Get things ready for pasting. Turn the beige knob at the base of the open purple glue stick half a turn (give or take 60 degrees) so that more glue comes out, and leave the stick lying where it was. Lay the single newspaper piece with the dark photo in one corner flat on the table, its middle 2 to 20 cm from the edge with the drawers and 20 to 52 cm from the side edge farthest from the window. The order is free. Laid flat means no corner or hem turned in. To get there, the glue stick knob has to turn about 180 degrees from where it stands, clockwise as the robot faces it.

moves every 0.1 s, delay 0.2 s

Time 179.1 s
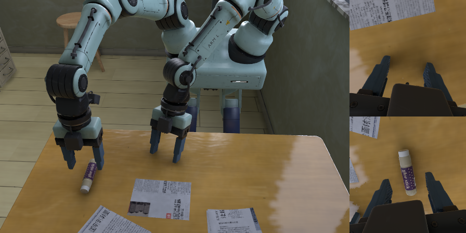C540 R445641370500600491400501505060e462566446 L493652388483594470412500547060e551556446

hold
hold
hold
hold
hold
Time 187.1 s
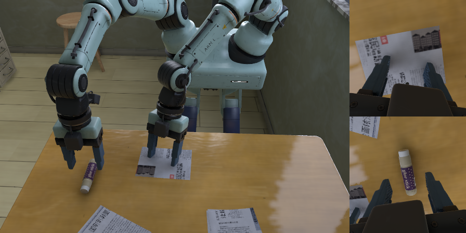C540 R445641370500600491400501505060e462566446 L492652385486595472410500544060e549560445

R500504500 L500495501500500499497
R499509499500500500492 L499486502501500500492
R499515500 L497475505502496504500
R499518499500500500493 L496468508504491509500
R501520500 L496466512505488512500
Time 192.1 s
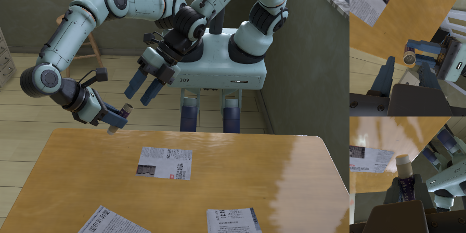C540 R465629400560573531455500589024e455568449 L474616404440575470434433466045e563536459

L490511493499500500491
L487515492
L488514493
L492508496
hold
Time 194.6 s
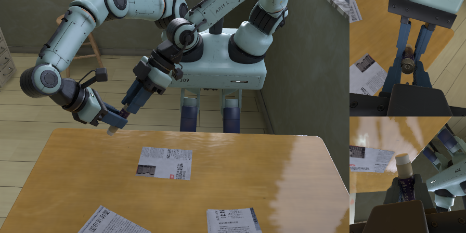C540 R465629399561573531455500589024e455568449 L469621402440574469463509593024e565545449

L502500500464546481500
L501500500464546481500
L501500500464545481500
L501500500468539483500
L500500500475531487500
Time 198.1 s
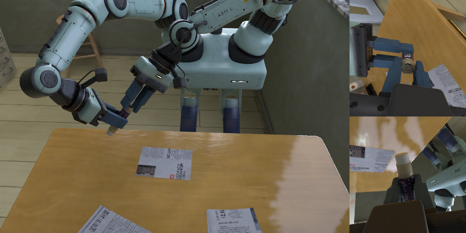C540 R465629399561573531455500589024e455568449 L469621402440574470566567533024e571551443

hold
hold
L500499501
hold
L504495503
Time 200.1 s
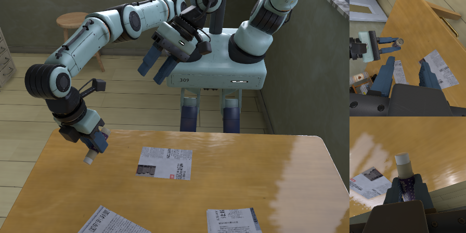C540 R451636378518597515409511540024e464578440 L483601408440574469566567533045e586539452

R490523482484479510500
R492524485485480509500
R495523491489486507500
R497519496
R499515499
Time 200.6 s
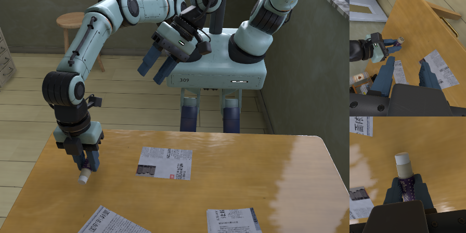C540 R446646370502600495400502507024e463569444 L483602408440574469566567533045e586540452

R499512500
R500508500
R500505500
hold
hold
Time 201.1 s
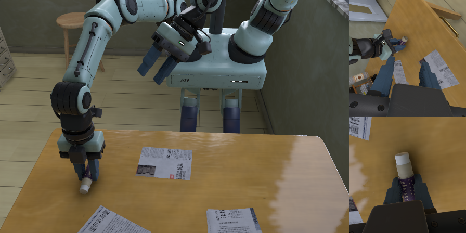C540 R445652370500600492400500504024e462570444 L483602408440574469566567533045e586540452

hold
hold
R500500500500500500518
hold
R500500500
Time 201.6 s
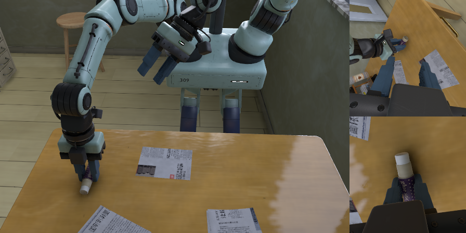C540 R445652370500600492400500504026e462570444 L483602408440574469566567533045e586540452

hold
R500499500500500500507
R500492500
R500483501500500500514
R500469504
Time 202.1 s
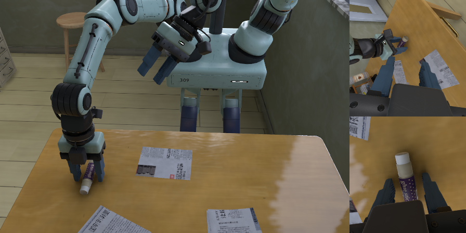C540 R445652370500600492400500504049e462570444 L483602408440574469566567533045e586540452

R500460508500500500507
R499455512
R499456514
R500463514
R501471511
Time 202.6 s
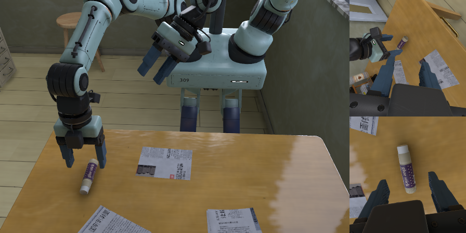C540 R445637373500600491400500504070e463560449 L483601408440574469566567533045e586540452

R501483507
hold
R500499501
hold
hold
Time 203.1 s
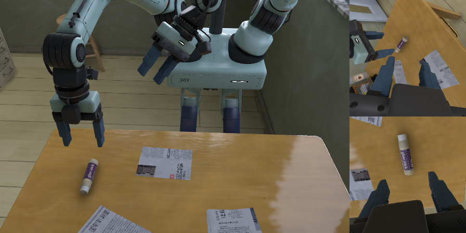C540 R445627376500600492400500504070e463555453 L483602408440574469566567533045e586540452

hold
hold
hold
hold
hold
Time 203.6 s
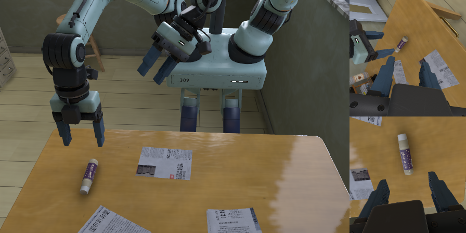C540 R445627376500600492400500504070e463555453 L483602408440574469566567533045e586540452

hold
hold
hold
hold
hold
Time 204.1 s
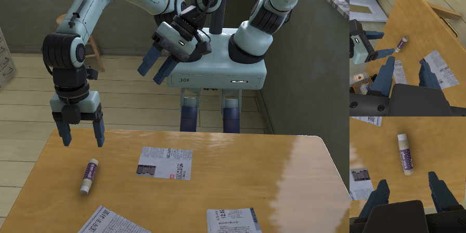C540 R445627376500600492400500504070e463555453 L483602408440574469566567533045e586540452

hold
hold
hold
hold
hold
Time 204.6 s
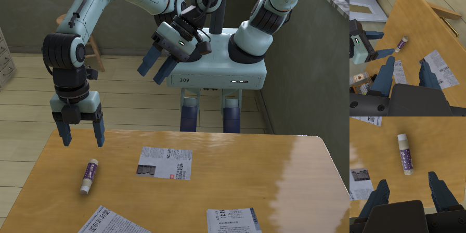C540 R445627376500600492400500504070e463555453 L483602408440574469566567533045e586540452

hold
hold
hold
hold
hold
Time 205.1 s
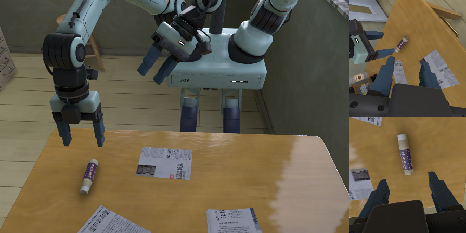C540 R445627376500600492400500504070e463555453 L483602408440574469566567533045e586540452

done
